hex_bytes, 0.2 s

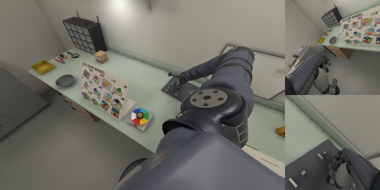R 309 673 627, 0 100 0, 40 0 92, 11, tips 17 28 106, 17 65 108, 6 44 66, -10 41 59, -21 40 54. L -482 367 95, 0 100 0, 38 0 -93, 31, tips 16 -15 107, 16 -79 108, 6 -44 74, -10 -40 66, -21 -39 59. Head -45 52. Camera 703, 0 79 62, 100 0 0

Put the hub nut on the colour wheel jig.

8047FF7BB800800800EA6800800800800800800800800800800800800800800800800800800800800800ABF800800800800800800800800800800800800800800800800800
